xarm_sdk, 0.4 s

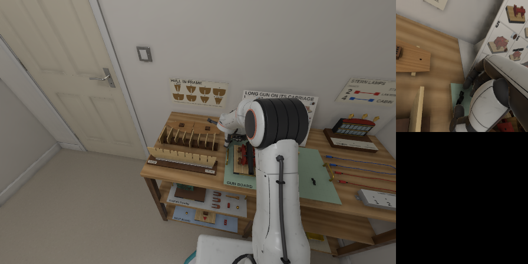R 722 50 793, 0 0 -100, 84 -54 0, 25, tips 23 34 154, 24 99 156, 9 62 105, -14 57 94, -30 55 85. Base. Camera 24 168 1538, 71 9 -70, 13 -99 0
arm.set_servo_cartesian([721.7, 50.1, 792.9, -179.7, 0.0, 57.2])
arm.set_gripper_position(159)
arm.move_thumb(23.4, 33.9, 154.5)
arm.move_index(23.6, 99.2, 155.9)
arm.move_middle(8.7, 62.0, 105.3)
arm.move_ring(-14.0, 57.1, 93.8)
arm.move_little(-29.8, 55.5, 84.6)
base.move(0.0, 0.0, 0.0)

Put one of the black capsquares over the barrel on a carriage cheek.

arm.set_servo_cartesian([721.8, 50.6, 790.3, -180.0, -0.2, 57.2])
arm.set_gripper_position(161)
arm.move_thumb(23.5, 33.6, 154.3)
arm.move_index(23.6, 99.6, 155.8)
arm.move_middle(8.7, 62.2, 105.6)
arm.move_ring(-14.0, 57.2, 94.3)
arm.move_little(-30.3, 55.5, 84.7)
base.move(-0.1, -0.1, 0.0)
